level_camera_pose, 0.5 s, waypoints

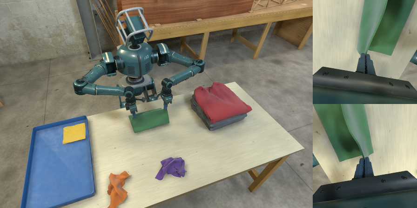R -156 998 899, 9 99 -7, 31 -10 -94, 4. L 68 998 979, -2 99 -12, -32 11 94, 3. Base. Camera 1938, 0 70 71, 100 0 0
R461749475509599493531490406004 L517749495498599488468511594003 B500500500

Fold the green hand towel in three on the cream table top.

R456754490513598484531480407006 L512754507499598479468520593000
